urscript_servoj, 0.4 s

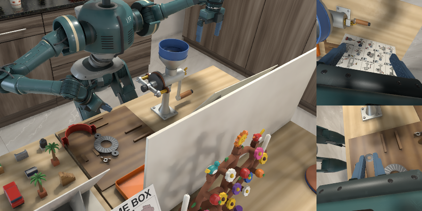R joints 32 73 -30 117 -65 74 -58, 372 -223 922, 0 70 -72, 100 0 0, 20. L joints 128 47 -97 88 116 -111 44, 440 265 1150, 0 0 -100, 0 100 0, 110. Torso joints 330. Base. Camera 1192 -697 1682, -58 54 -62, 64 77 7
servoj([0.5506, 1.2672, -0.5205, 2.0412, -1.1398, 1.2915, -1.0053]) # right
rq_move(209) # right
servoj([2.2320, 0.8265, -1.6962, 1.5371, 2.0194, -1.9420, 0.7696]) # left
rq_move(0) # left
set_torso([0.330])
set_base([0.000, 0.000, 0.0000])

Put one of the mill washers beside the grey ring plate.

servoj([0.7788, 1.2069, -0.6997, 1.9900, -1.6466, 1.6893, -0.9039]) # right
rq_move(221) # right
